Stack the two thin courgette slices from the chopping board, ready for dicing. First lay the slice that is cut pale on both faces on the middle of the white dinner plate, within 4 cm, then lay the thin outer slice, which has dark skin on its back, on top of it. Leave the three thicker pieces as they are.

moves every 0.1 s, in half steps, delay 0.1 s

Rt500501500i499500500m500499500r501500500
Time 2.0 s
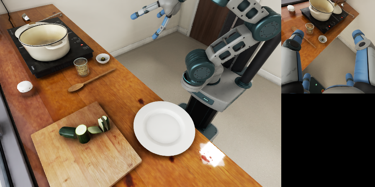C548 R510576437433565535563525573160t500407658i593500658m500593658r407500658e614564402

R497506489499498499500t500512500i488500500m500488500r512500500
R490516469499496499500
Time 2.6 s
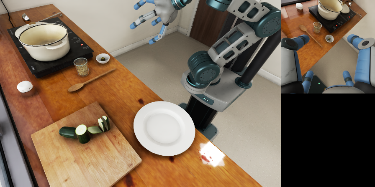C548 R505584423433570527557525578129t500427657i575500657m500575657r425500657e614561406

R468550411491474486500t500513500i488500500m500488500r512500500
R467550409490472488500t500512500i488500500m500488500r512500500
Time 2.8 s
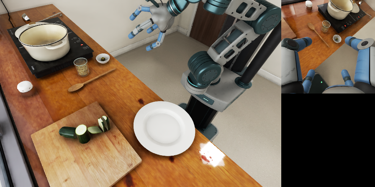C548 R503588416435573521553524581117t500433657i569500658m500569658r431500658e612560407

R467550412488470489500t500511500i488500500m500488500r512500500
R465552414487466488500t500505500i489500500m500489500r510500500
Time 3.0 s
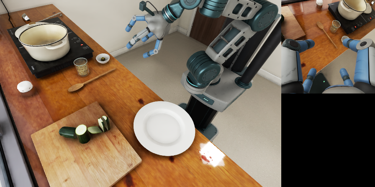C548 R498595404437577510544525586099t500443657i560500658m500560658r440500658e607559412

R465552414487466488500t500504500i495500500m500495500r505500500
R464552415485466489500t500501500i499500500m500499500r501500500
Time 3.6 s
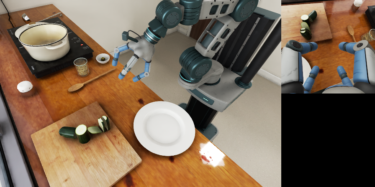C548 R488610379446582482518532593084t500449657i551500657m500551657r449500657e592554417

R462554411487474496500
R464552412489478498500
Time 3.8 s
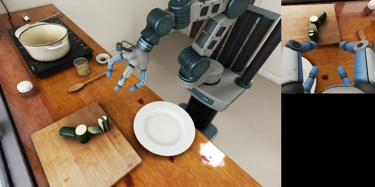C548 R484617367452583472508536593087t500447657i553500658m500553658r447500658e580550414

R466546419490482499500
R472542428492488500500
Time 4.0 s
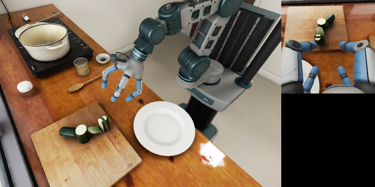C548 R481621360454583468504538592087t500447657i553500658m500553658r447500658e575549413

R475534439
R481528447497496503500
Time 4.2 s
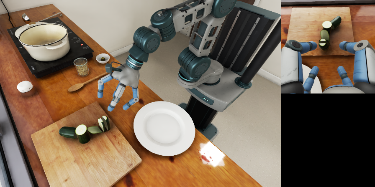C548 R478626353456582464501540591087t500447657i553500658m500553658r447500658e568548409

R486518465499498501500
hold
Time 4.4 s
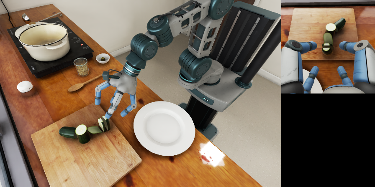C548 R476629347456582463500541591087t500447657i553500658m500553658r447500658e563548405

hold
hold
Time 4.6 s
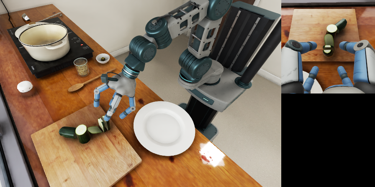C548 R476629347456582463500541591087t500447657i553500658m500553658r447500658e562548404

hold
hold
R499502499
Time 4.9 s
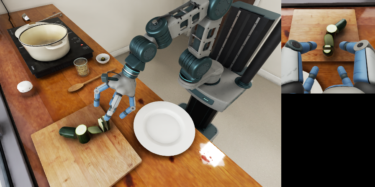C548 R476629347455582463500541591087t500447657i553500658m500553658r447500658e563548405

R494514495
R485530489500498500500
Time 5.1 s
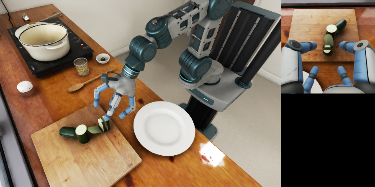C548 R475630346455581463500541591087t500447657i553500658m500553658r447500658e562548404

R484544488
R484550491
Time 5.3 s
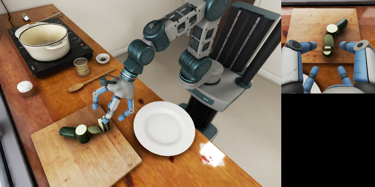C548 R474634345456582463499541591087t500447657i553500658m500553658r447500658e558549402

R490548493
R494542495
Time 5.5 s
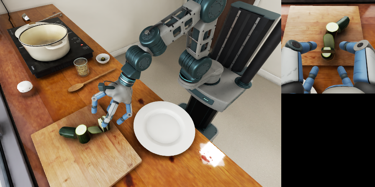C548 R473638344456582463499541591087t500447657i553500658m500553658r447500658e556549401

R497532497
R500524500
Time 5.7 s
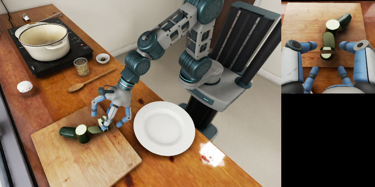C548 R472643344456582463499541591087t500447657i553500658m500553658r447500658e553550399

R500514500
hold
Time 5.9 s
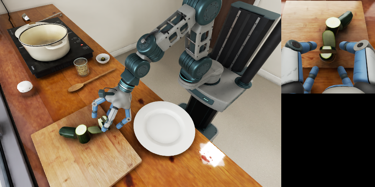C548 R472645344456582463499541591087t500447657i553500658m500553658r447500658e552550398

R500500500
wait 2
Rt500509500i495500501
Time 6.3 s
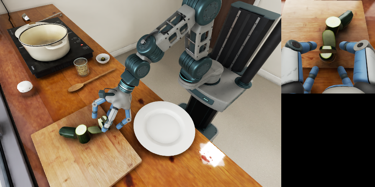C548 R472645344456581463499541591087t500447657i553500658m500553658r447500658e552550398

hold
Rt500509500i495500501
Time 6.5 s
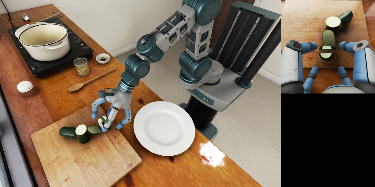C548 R472645344456581463499541591080t500454657i550500658m500553658r447500658e552550398

Rt500505500i494500500
Ri494500500
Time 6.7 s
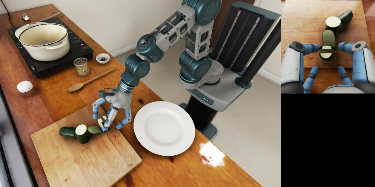C548 R472645344456581463499541591077t500457657i548500659m500553658r447500658e552550398

Ri494500500
Rt500501500i494500500
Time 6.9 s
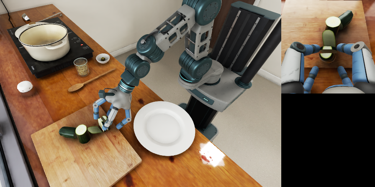C548 R472645344456581463499541591076t500458657i544500659m500553658r447500658e552550398

Ri494500499
Ri493500499
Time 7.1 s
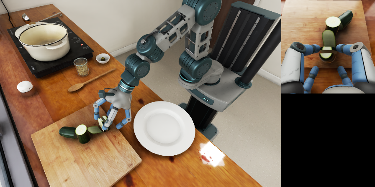C548 R472645344456581463499541591075t500458658i542500659m500553658r447500658e552550398

Rt500502500
hold
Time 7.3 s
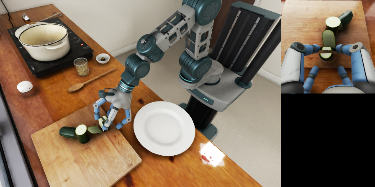C548 R472645344455581463499541591076t500458658i540500658m500553658r447500658e552550398

Rt500503499
hold
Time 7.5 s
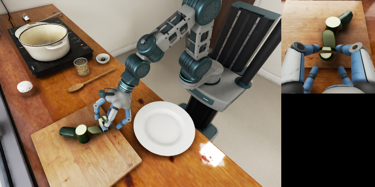C548 R472645344455581463499541591075t500459658i540500658m500553658r447500658e552550398

R500490500t500503499
R499472499
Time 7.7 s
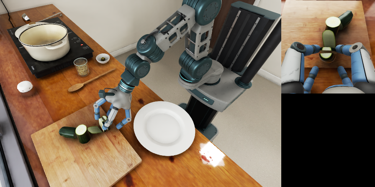C548 R472644344456582463499541591075t500459657i540500658m500553658r447500658e552550398

R497448497
R499426499
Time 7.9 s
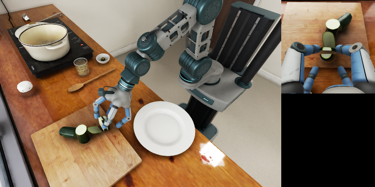C548 R472639343456581463499541591075t500459657i540500658m500553658r447500658e554550400

R497418500
R499418501
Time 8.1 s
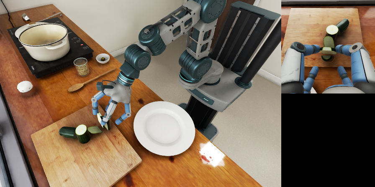C548 R472631343455581463499541591075t500459657i540500658m500553658r447500658e558549401

R499440501
R500470500
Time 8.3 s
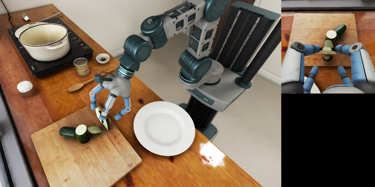C548 R472625344455581463499541591075t500459657i540500658m500553658r447500658e559549402

hold
hold
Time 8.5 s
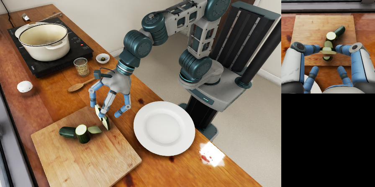C548 R472623344456582463499541591075t500459657i540500658m500553658r447500658e560549403

hold
R517488505503492503500
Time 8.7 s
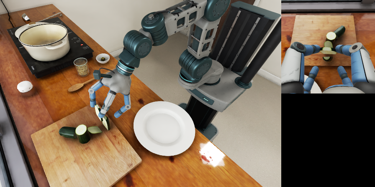C548 R472623344456582463499541591075t500459657i540500658m500553658r447500658e560549403

R536478511507480507500
R550476519516456518500
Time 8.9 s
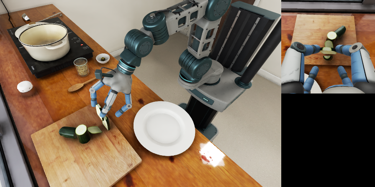C548 R474621344456581462495540592075t500459657i540500658m500553658r447500658e561548403

R553484525527434527500
R551492525532422533500
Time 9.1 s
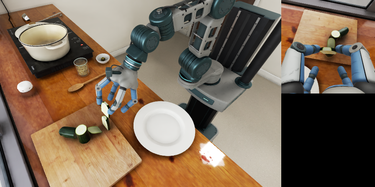C548 R481619347457581459468529590075t500459657i540500658m500553658r447500658e568548409

R543496521533418535500
R536498517531418537500
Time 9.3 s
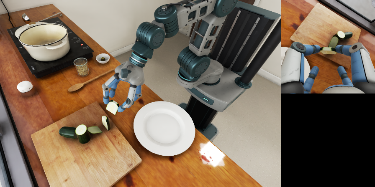C548 R486618349459580457441512579075t500459657i540500658m500553658r447500658e572549413

R532500513530418538500
R530500509530418538500
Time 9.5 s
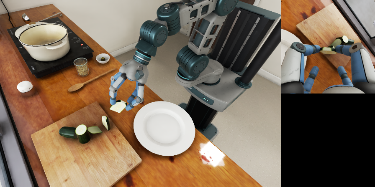C548 R488618350460580455424499565075t500459657i540500658m500553658r447500658e573549415

R530500503529418540500
R528500499527420541500
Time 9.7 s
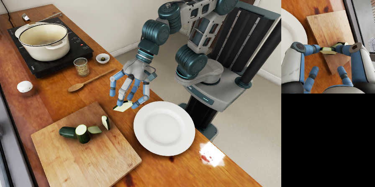C548 R492618351463579451408477532075t500459657i540500658m500553658r447500658e575549419

R530502497526420543500
R535502494524420544500
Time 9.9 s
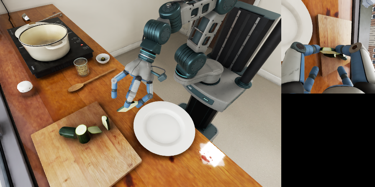C548 R494618350465578449407465510075t500459657i540500658m500553658r447500658e575550421

R538504491523420546500
R541504491522422547500
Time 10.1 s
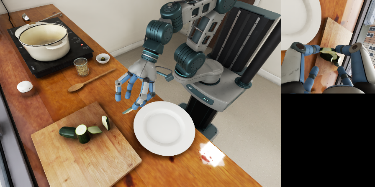C548 R498618350468578446415451480075t500459657i540500658m500553658r447500658e576550423

R544506491520422549500
R549510491520422549500
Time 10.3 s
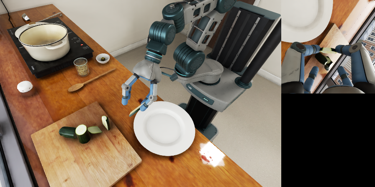C548 R503619349470577443434440455075t500459657i540500658m500553658r447500658e577550426

R552514491519422550500
R558518491518424552500
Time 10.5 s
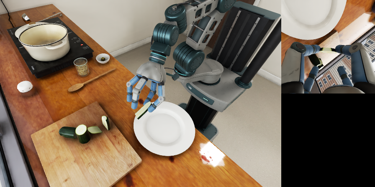C548 R509621347473575440469434431075t500459657i540500658m500553658r447500658e579552430

R559522495515428552500e510510539
R551522498512442541500e489506553
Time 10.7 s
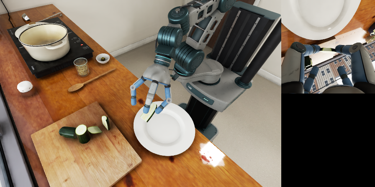C548 R516623346475574437500435424075t500459657i540500658m500553658r447500658e581553434

R538522500508458529500e460498561
R530522500507468522500e444492558
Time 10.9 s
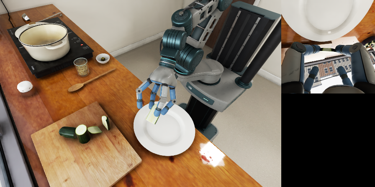C548 R519624346477573436516438423075t500459657i540500658m500553658r447500658e580553437

R531520499507470522500e448488547
R535522500505470521500e455488532
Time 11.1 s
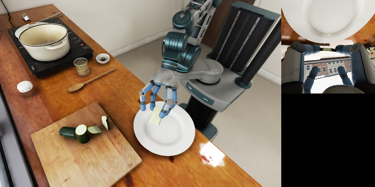C548 R522627346478573435530442424075t500459657i540500658m500553658r447500658e574552443

R538536503504472520500e453484519
R540552504502476518500e456482503
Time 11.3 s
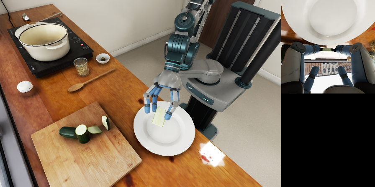C548 R526631346479572434545447428075t500459657i540500658m500553658r447500658e567550447

R534556504502484513500e467488486
R526550502e481492477
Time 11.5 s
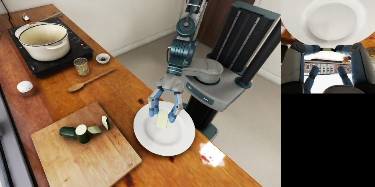C548 R530637347480572433552450431075t500459657i540500658m500553658r447500658e563549446

R513532501
hold
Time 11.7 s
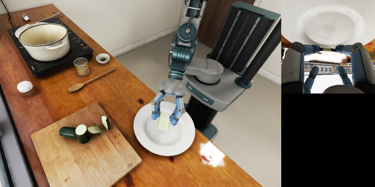C548 R531640347480572433553451431075t500459657i540500658m500553658r447500658e562548445

R501502501
hold
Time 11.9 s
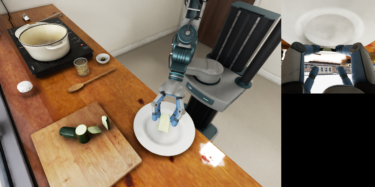C548 R532641347480572433553451431075t500459657i540500658m500553658r447500658e562548443

hold
R499516499503500500500
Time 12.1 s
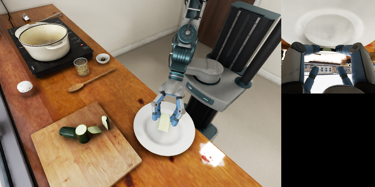C548 R532641347480572433552450431075t500459657i540500658m500553658r447500658e562548444

R499532499506500500500
R500538497506500500500
